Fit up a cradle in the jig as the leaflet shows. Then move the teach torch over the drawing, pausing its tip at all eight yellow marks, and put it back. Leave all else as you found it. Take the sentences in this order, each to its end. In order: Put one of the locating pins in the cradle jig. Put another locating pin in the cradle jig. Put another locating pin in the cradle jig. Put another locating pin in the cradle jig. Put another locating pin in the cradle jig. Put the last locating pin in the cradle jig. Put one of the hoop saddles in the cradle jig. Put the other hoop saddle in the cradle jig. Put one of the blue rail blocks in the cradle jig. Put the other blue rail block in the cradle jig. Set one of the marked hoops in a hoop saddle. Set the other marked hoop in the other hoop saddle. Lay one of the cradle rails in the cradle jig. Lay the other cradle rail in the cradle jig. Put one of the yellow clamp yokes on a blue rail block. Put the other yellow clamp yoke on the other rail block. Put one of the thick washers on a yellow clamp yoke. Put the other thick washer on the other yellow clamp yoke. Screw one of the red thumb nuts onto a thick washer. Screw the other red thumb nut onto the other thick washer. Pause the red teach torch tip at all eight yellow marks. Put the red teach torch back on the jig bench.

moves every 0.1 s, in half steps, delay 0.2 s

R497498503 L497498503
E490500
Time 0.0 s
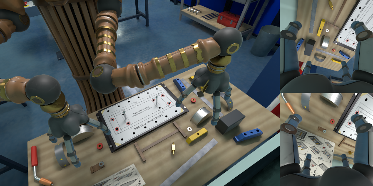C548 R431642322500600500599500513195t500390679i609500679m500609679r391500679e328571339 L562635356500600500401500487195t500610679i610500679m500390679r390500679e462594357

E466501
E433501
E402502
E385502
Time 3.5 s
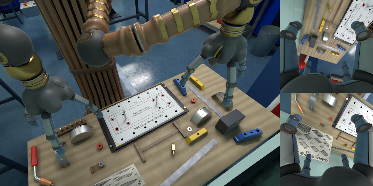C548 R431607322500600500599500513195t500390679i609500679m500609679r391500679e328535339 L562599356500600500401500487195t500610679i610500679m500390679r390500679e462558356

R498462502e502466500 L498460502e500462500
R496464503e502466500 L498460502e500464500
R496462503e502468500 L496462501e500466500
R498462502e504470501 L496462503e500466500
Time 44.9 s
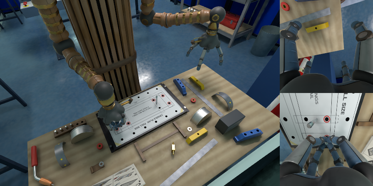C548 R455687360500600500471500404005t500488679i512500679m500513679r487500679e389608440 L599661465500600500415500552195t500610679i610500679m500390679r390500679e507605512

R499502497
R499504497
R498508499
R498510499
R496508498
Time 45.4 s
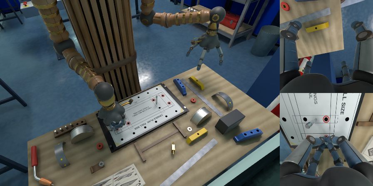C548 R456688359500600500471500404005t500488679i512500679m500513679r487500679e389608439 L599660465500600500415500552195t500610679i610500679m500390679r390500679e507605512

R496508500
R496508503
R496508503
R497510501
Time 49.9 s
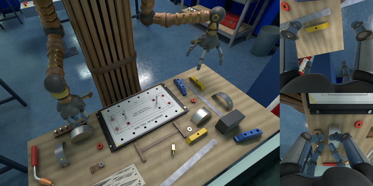C548 R399677365501600500471500404028t500476679i524500679m500524679r476500679e371594464 L599660465500600500415500552195t500610679i610500679m500390679r390500679e507605512

R436492509
R468496505
hold
R500500500
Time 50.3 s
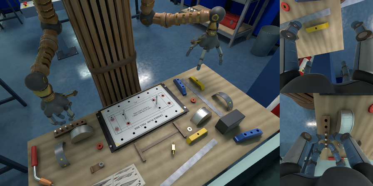C548 R385675367501600500471500404028t500476679i524500679m500524679r476500679e368591468 L599660465500600500415500552195t500610679i610500679m500390679r390500679e507605512

hold
R498504499
R498518499
R498532499
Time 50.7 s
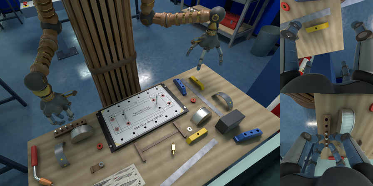C548 R385675367500600500471500404028t500476679i524500679m500524679r476500679e368591468 L599660465500600500415500552195t500610679i610500679m500390679r390500679e507605512

R498544499e496502491
R496552498e496504491
R498550499
R499546502
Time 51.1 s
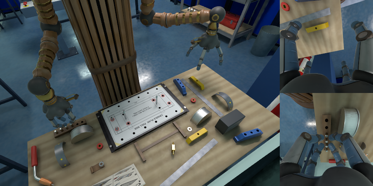C548 R385685366500600500471500404028t500476679i524500679m500524679r476500679e368592466 L599660465500600500415500552195t500610679i610500679m500390679r390500679e507605512

R499536502
R499526502
R500514500
R500504500
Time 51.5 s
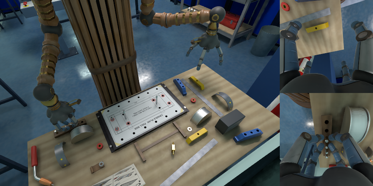C548 R384693367500600500471500404028t500476679i524500679m500524679r476500679e369594465 L599660465500600500415500552195t500610679i610500679m500390679r390500679e507605512

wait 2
Rt500503500i496500500m500496500r503500500
Rt500505500i495500500m500495500r504500500
Ri494500500m500495500r505500500
Rt500505500i494500500m500494500r505500500
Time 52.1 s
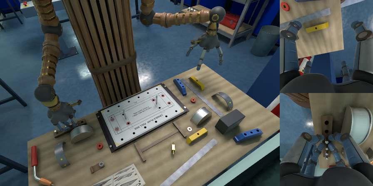C548 R384694367500600500471500404025t500478679i522500679m500522679r477500679e369594465 L599660465500600500415500552195t500610679i610500679m500390679r390500679e507605512

Rt500505500i494500500m500494500r505500500
Rt500505500i494500499m500494499r505500500
Rt500505500i494500499m500494499r505500500
Rt500503500i499500500m500494500r505500500
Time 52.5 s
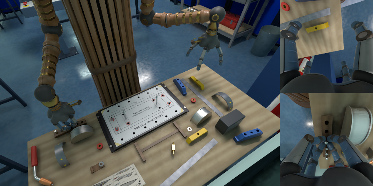C548 R384694367500600500471500404010t500485679i515500679m500515679r484500679e369594465 L599660465500600500415500552195t500610679i610500679m500390679r390500679e507605512

R500494500t500501499i498500499m500498499r502500499
R500478500t500507496i489500494m500491494r509500494
R500458500500498500500t500512493i482500489m500484489r516500490
R499436497500490500500t500511494i484500491m500485491r514500492
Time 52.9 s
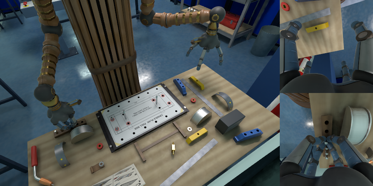C548 R385693367500600500471500404008t500485679i514500680m500513680r485500679e369594465 L599660465500600500415500552195t500610679i610500679m500390679r390500679e507605512

R503422495500484500500i484500491m500485491r514500492
R508408486500478500500t500512493i482500489m500483489r516500490
R515404472502472501500t500513492i480500488m500481488r518500489e472502471
R528416449502468501500t500514491i479500487m501480487r519500488
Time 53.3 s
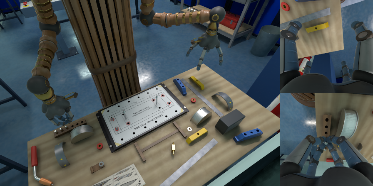C548 R385677366500600499479499402006t500487679i513500679m500512679r487500678e367592467 L599660465500600500415500552195t500610679i610500679m500390679r390500679e507605512

R539434428500466500500t500514492
R549462413502466501500
R560484410502464501500
R578494424500462500500
